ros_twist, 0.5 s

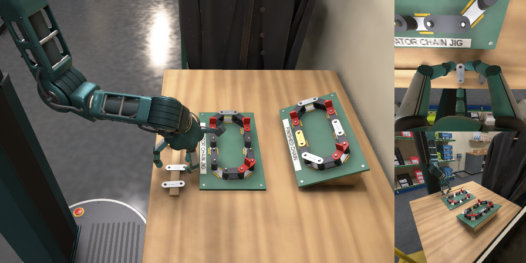R 398 -73 31, 0 0 -100, -52 -85 0, 54, tips 0 -19 152, 17 10 152, -58 33 153. Base. Camera 398 -681 752, 4 71 -70, 100 -5 1

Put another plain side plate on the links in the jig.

twist: {linear: {x: 0.000, y: -0.001, z: -0.023}, angular: {x: 0.00, y: 0.00, z: 0.00}}
gripper: {position: 0.054}
thumb: {thumb_x: 0.000, thumb_y: 0.000, thumb_z: 0.000}
index: {index_x: 0.000, index_y: 0.000, index_z: 0.000}
middle: {middle_x: 0.000, middle_y: 0.000, middle_z: 0.000}
cmd_vel: {linear: {x: 0.000, y: 0.000}, angular: {z: 0.000}}
